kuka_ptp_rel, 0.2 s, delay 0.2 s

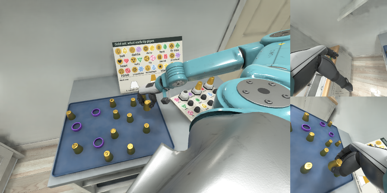R joints 87 102 -109 134 46 -37 42, 345 -382 936, 0 1 -100, 99 16 0, 23, tips 15 26 124, 21 65 125, 4 64 125. L joints 124 26 -54 64 67 -115 31, 521 226 1426, 0 0 -100, -100 0 0, 96, tips 15 12 123, 21 -106 124, 4 -106 125. Torso joints 344. Base. Head -52 46. Camera 105 -63 1401, 43 -55 -72, -79 -62 0

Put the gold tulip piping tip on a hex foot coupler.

R: PTP_REL {A1 -2.30, A2 5.05, A3 2.45, A4 -3.18, A5 4.21, A6 2.67, A7 -2.99}
R: GRIP(8.6)
L: PTP_REL {A1 0.11, A2 -0.06, A3 0.00, A4 -0.07, A5 0.00, A6 -0.05, A7 0.00}
